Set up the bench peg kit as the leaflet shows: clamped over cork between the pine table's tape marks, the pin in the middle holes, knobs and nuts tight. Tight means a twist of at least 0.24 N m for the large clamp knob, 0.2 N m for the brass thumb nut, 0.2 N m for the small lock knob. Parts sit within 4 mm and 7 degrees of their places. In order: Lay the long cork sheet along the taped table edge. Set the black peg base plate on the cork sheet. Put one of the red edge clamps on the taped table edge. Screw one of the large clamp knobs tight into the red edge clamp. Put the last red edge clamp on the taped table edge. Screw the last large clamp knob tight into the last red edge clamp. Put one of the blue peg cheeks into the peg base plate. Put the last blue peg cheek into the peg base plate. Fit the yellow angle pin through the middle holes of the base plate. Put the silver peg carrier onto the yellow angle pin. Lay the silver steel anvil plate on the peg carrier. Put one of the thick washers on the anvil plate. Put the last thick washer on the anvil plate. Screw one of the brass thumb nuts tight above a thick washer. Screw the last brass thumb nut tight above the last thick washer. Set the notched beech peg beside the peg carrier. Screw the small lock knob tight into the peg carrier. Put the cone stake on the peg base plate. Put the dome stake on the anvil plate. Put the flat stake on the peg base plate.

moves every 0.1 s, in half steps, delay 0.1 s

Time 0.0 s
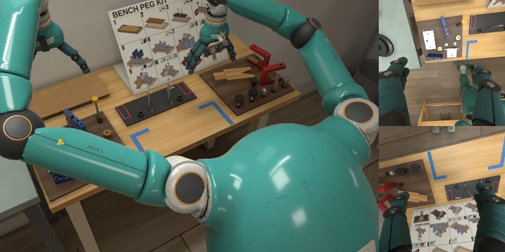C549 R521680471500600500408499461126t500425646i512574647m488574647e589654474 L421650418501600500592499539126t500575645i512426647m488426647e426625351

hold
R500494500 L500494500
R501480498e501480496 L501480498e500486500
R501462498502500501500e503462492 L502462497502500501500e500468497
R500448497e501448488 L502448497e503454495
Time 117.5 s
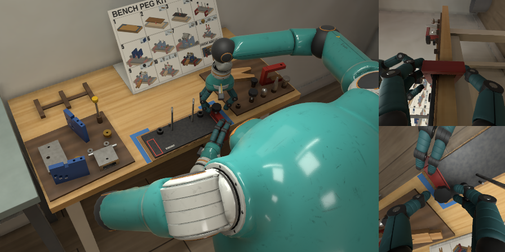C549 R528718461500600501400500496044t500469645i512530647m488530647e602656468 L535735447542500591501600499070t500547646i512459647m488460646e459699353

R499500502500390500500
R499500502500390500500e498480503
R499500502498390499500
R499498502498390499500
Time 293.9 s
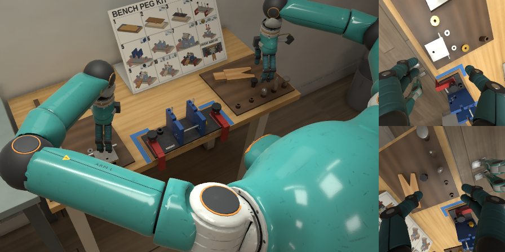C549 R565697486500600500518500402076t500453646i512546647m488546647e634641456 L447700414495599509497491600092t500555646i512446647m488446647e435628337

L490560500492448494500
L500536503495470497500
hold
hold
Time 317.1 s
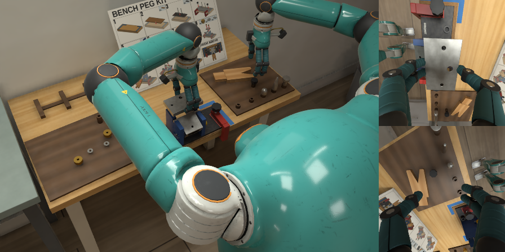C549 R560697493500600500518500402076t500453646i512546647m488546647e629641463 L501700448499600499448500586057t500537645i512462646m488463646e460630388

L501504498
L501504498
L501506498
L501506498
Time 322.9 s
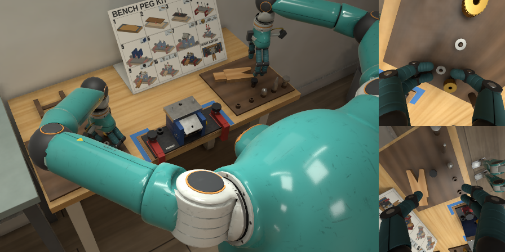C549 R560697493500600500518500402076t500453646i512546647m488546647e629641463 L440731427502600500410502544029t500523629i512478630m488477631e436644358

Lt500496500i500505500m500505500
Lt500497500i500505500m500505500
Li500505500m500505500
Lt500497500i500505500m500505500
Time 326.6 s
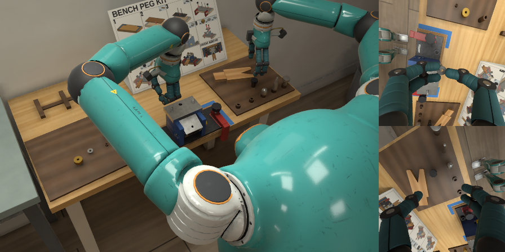C549 R560697493500600500518500402076t500453646i512546647m488546647e629641463 L487694445484599499438491578007t500514629i512489631m488491630e454624382

L591520535497522508500
L575524529497520508500
L554530521
L537534514499504502500
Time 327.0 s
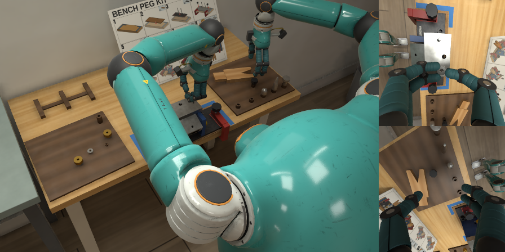C549 R560697493500600500518500402076t500453646i512546647m488546647e629641463 L506699452478598499451490586007t500514629i512489631m488491630e471626394

L517522507
hold
hold
hold
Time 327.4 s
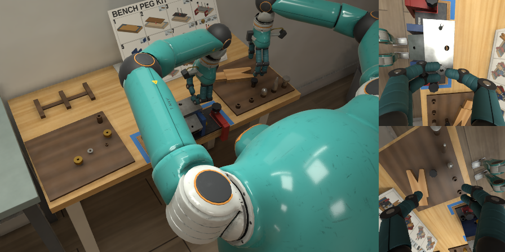C549 R560697493500600500518500402076t500453646i512546647m488546647e629641463 L509702453478598499451490587007t500514629i512489631m488491631e476629397

L500502500501500498500
L497504500499500492500
L497508500495500487500
L497510500495500489500
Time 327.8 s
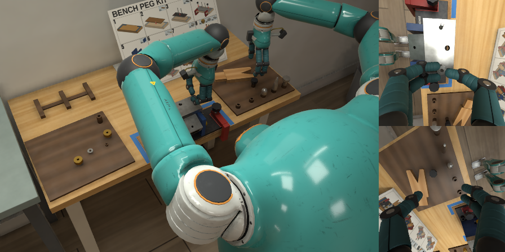C549 R560697493500600500518500402076t500453646i512546647m488546647e629641463 L509703453481598499451492587007t500514629i512489631m488491631e475630397

L499510502
L500510500
L501510498m500500501
L500510500
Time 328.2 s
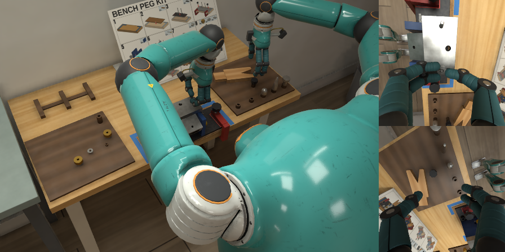C549 R560697493500600500518500402076t500453646i512546647m488546647e629641463 L509705453485599497451496587007t500514629i512489631m488491631e474632396

L500512500
L500512500
L500510500
L500510500
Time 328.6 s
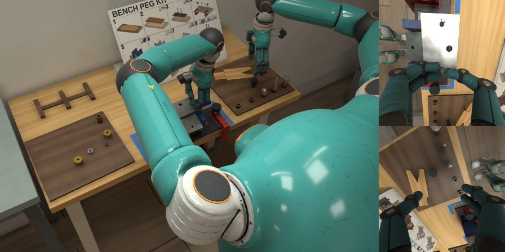C549 R560697493500600500518500402076t500453646i512546647m488546647e629641463 L509708453485599496451496587008t500514629i512489631m488490631e474633396

L500510500
L500500500i500506496m500502499
Lt500495497m500501501
Li500505497
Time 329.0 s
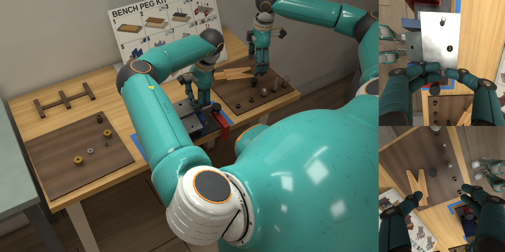C549 R560697493500600500518500402076t500453646i512546647m488546647e629641463 L509708453485599496451496587007t500514629i512489631m488491631e474634396

hold
hold
hold
Lt500497498i500503498m500501500
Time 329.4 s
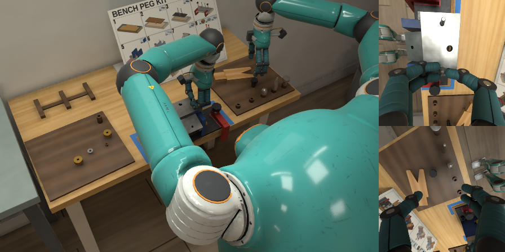C549 R560697493500600500518500402076t500453646i512546647m488546647e629641463 L509708453485599497451496587007t500514629i512489631m488491631e474634396

Lt500499500i500501500m500501500
Lt500501500i500499500m500499500
Lt500503500i500497500m500497500
Lt500504500i500495500m500495500
Lt500507500i500493500m500490500
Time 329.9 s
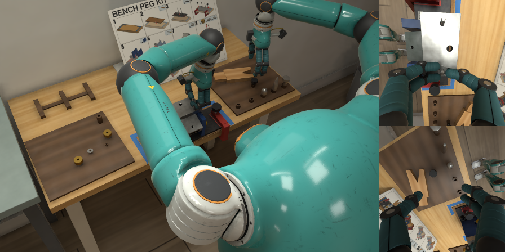C549 R560697493500600500518500402076t500453646i512546647m488546647e629641463 L509708453485599497451496587008t500515630i512489631m488491631e474634396

Lt500504500i500494500m500490500
Lt500502500m500491500
Lm500494500
hold
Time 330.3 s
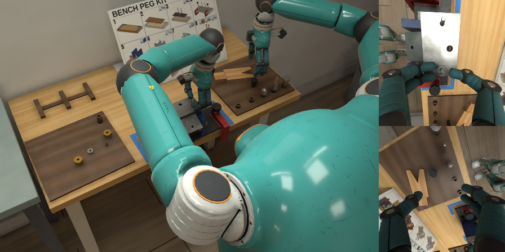C549 R560697493500600500518500402076t500453646i512546647m488546647e629641463 L509708453485599497451496587022t500521629i512482631m488482631e474634396

hold
hold
L500474500
L497448498t500503500i500497499m500497500
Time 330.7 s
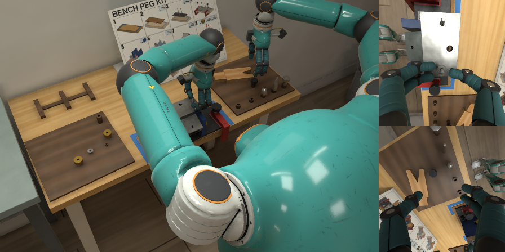C549 R560697493500600500518500402076t500453646i512546647m488546647e629641463 L509708453485599497451496587024t500521630i512481631m488478630e474634396

L480440491500498500500m500499500
L461450482501494498500i500497500
L437476475502486497500m500501500
L420506468503476495500
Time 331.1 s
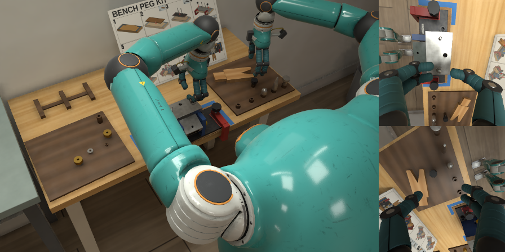C549 R560697493500600500518500402076t500453646i512546647m488546647e629641463 L503696451486599497448495585029t500523629i512478630m488477630e469627394

L403526461505472493500
L394534456505472493500
L389538456503474495500
L389540456503474495500
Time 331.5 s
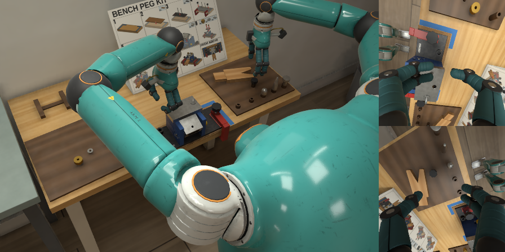C549 R560697493500600500518500402076t500453646i512546647m488546647e629641463 L484701443490599498433495574029t500524630i512478631m488477630e452629381

L389540453503472495500
L389538453502472494500
L389538456502474494500
L389538456503474495500
